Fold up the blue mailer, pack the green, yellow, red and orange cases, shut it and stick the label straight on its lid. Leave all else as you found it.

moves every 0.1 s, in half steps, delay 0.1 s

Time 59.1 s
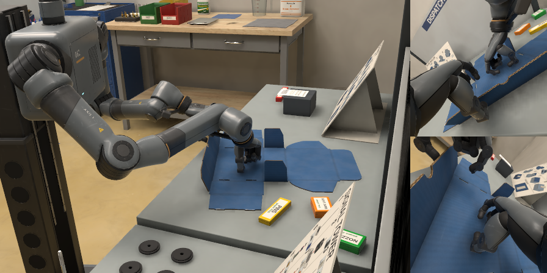C524 R521671564499600500545501589020t517521607i526572608m506544573r487540565e437622494 L499654590534594495407535513037t517490614i527417615m506456575r487460566e392640650

R531510500t500498501m500500502r500500502 L514504498
R499500502 L499500502
R484494501i500501501m500500501 Lt501500500
hold
hold
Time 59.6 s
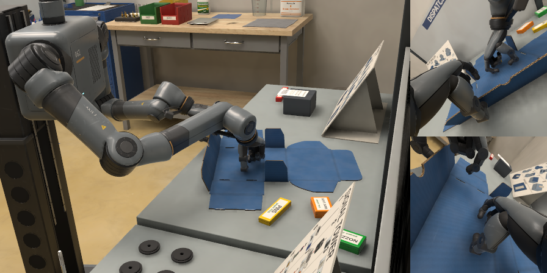C524 R523670564499600500545500589022t517519608i526573609m506544575r487540567e439620495 L501654590534594495407535512037t517490614i527417615m506456575r487460566e393640649

hold
R512524497 L513500495
R521542494 L524498492
R514540494 L530496492
Ri500502502 L540498495
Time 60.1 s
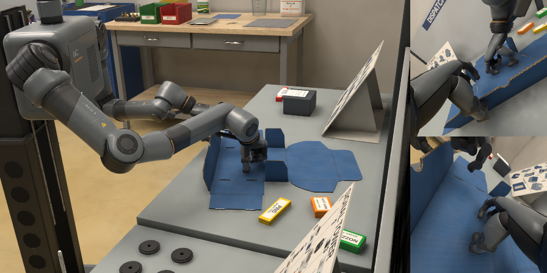C524 R525671564500600500545500589021t519520606i526572607m506544575r487540567e441619498 L504653588535594495407535513038t517490614i527417615m506456575r487460566e397641647

L551504496
Rt497500502 L558510495t500499500
R505538494i500503503 L556518494
Rt496499503 L554524495
Ri500503504 L546532496
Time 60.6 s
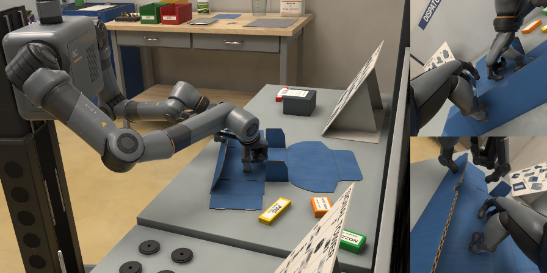C524 R526671564500600500545500589021t519520606i526572607m506544575r487540567e441619498 L515655587535594495407535513038t517491614i527417615m506456575r487460566e406641644

Ri500504504 L542536496
Rt495499503 L532538498t500498499
L530544499
Rt497498504i501505504 L527550500t501498501
L524548501
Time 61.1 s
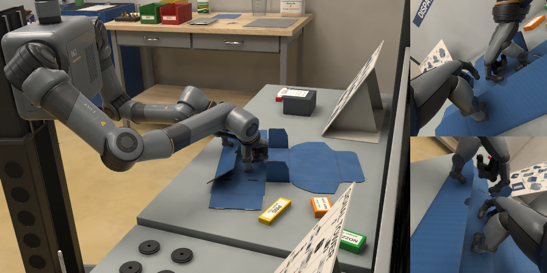C524 R526671564501600500546499589021t515521607i526572608m506544575r487540567e441619498 L521659586534594495407534513037t516489611i527417615m506456575r487460566e411641642

Rt499497504 L521546502
Rt500496504i500505504 L521542503t502500503
Rt501495504 L514526503t503501504e494502504
L505508504t503501505
Rt502495504i500506504 L488490506
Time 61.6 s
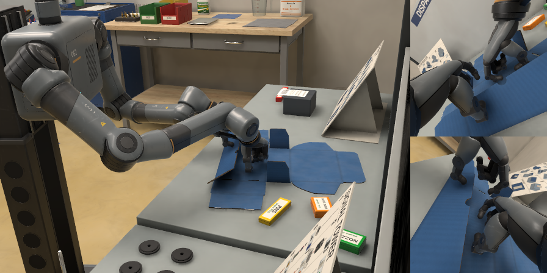C524 R526671564501600501545499589020t515521607i526572609m506544575r487540567e441619498 L520659586533594495407533513036t516488611i527417615m506456575r487460566e412641643

Rt502495504 L469478505t503503504
Rt502495504 L457478506
R501542494t502495504i500507504 L452486508
Rt503495504 L454492507
Ri501508504 L457496506t499499499
